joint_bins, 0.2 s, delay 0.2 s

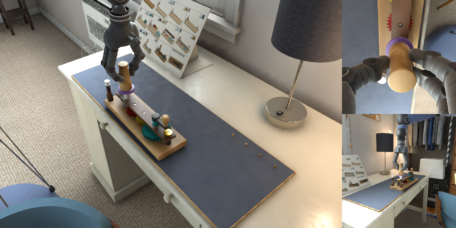R joints 112 37 -119 123 -67 9 -18, 625 -160 174, -3 3 -100, -98 -18 3, 24, tips 0 -24 176, 15 23 178, -15 23 178. Torso joints 697. Base. Camera 402 -949 701, 33 67 -66, 89 -45 -1

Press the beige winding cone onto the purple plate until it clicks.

128 128 128 128 128 128 128 49 128 118 130 128 136 130 128 136 130 128 128 128 128
